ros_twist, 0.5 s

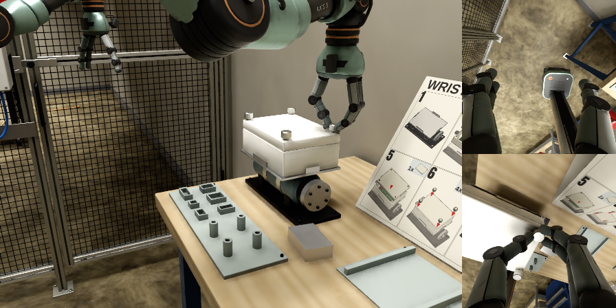R 540 -415 178, 0 0 -100, -7 -100 0, 8, tips 0 -16 145, 12 8 146, -12 10 146. L 547 297 242, 0 0 -100, 0 -100 0, 126, tips 0 75 145, 12 -74 147, -12 -74 147. Base. Camera -179 -666 384, 77 54 -34, 57 -82 -1

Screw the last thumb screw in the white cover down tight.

right_twist: {linear: {x: 0.000, y: 0.000, z: -0.002}, angular: {x: 0.00, y: 0.00, z: 0.14}}
right_gripper: {position: 0.000}
right_thumb: {thumb_x: 0.000, thumb_y: 0.000, thumb_z: 0.000}
right_index: {index_x: 0.000, index_y: 0.000, index_z: 0.000}
right_middle: {middle_x: 0.000, middle_y: 0.000, middle_z: 0.000}
left_twist: {linear: {x: 0.000, y: 0.000, z: 0.000}, angular: {x: 0.00, y: 0.00, z: 0.00}}
left_gripper: {position: 0.126}
left_thumb: {thumb_x: 0.000, thumb_y: 0.000, thumb_z: 0.000}
left_index: {index_x: 0.000, index_y: 0.000, index_z: 0.000}
left_middle: {middle_x: 0.000, middle_y: 0.000, middle_z: 0.000}
cmd_vel: {linear: {x: 0.000, y: 0.000}, angular: {z: 0.000}}
